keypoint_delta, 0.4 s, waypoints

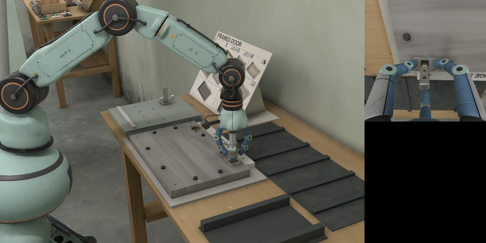R 118 651 1189, 0 100 -1, 11 1 99, 36, tips 0 -27 147, 22 13 147, -23 13 146. Base. Camera 699, -2 41 91, 100 5 0

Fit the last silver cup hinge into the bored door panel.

R500484500501501505500501496i500500500m500500500 B500500500
